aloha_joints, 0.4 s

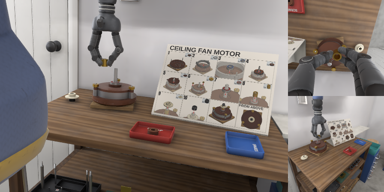R joints 117 13 -121 95 -64 24 77, 793 13 191, 0 0 -100, -5 100 0, 12, tips 0 -18 176, 15 15 177, -15 17 178. Torso joints 681. Base. Camera -189 -428 350, 93 26 -26, 29 -96 7
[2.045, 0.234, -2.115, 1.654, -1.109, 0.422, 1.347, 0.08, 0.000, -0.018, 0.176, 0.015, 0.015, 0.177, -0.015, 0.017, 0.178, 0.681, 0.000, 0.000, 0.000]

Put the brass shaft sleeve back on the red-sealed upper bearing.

[2.038, 0.208, -2.168, 1.504, -1.112, 0.480, 1.224, 0.00, 0.000, -0.006, 0.171, 0.015, 0.006, 0.174, -0.015, 0.005, 0.174, 0.680, 0.000, 0.000, 0.000]
